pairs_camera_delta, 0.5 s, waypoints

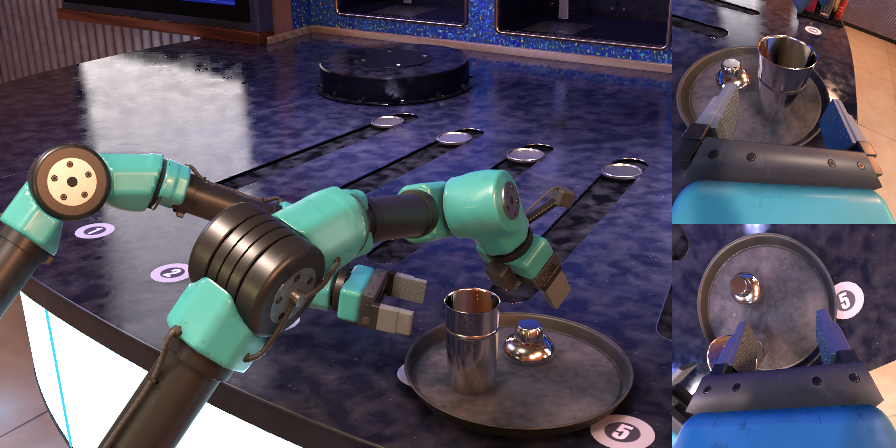R 286 87 1400, 50 60 63, 61 27 -74, 68. L 115 125 1500, 96 21 -20, -27 38 -88, 94. Camera 823, -5 -92 -38

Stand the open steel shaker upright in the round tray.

L: position x=-11 y=-18 z=-3 rotation rx=+0.0 ry=+0.1 rz=+0.1
